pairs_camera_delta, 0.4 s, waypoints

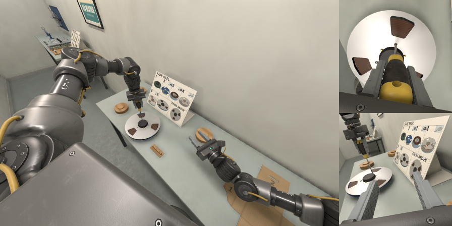R 139 121 638, -50 -56 66, 87 -36 35, 55. L -215 -51 838, 0 69 72, 95 -22 22, 33. Base. Head 30 46. Camera 754, 0 -69 -72

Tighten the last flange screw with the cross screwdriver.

R: position x=+0 y=+0 z=+1 rotation rx=+0.0 ry=+0.0 rz=+0.1 | L: position x=-3 y=+1 z=+3 rotation rx=+0.0 ry=+33.2 rz=+34.2 grip=-32 | base forward=+0 left=+0 turn_left=+0.0
